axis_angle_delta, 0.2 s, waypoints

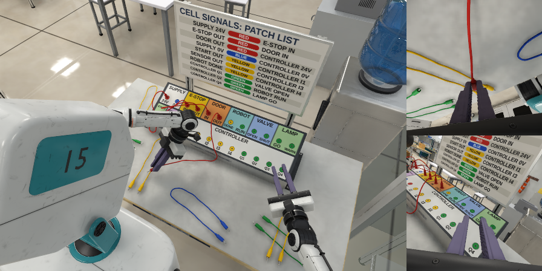R 571 -282 172, 85 49 -17, 52 -80 29, 23. L 434 163 50, -48 35 -80, -58 -82 -2, 11. Base. Camera 15 -272 981, 55 29 -79, 47 -88 0

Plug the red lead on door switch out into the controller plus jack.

right position: 0.0 0.0 0.0
left position: 1.1 0.1 3.0; rotation: -0.29 -0.95 0.15 10.8; gripper: 0.0
